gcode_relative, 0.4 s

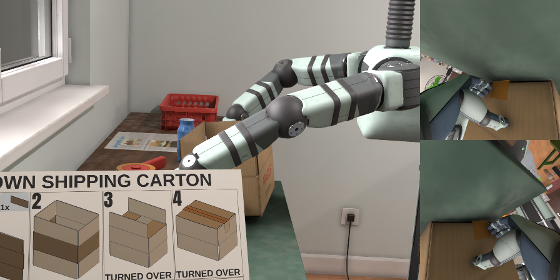R 445 2 816, 4 100 -2, -84 3 -54, 59, tips 9 3 105, 17 76 105, 4 74 105, -11 76 102. L 463 292 816, -7 -100 -1, 83 -6 55, 63, tips 10 0 105, 18 -76 105, 3 -75 105, -10 -76 102. Base. Camera 313 1687 1274, 13 -97 -22, -99 -14 4

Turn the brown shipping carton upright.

T1 G91 G1 X-0.3 Y0.2 Z-1.1 A0.0 B0.0 C0.0 S61.9
T1 M100 (thumb) 3.4 -0.8 -0.9
T1 M100 (middle) -0.2 1.3 0.2
T2 G91 G1 X-0.2 Y0.1 Z-0.6 A0.0 B0.0 C0.0 S48.0
T2 M100 (thumb) 0.5 -1.2 -0.8
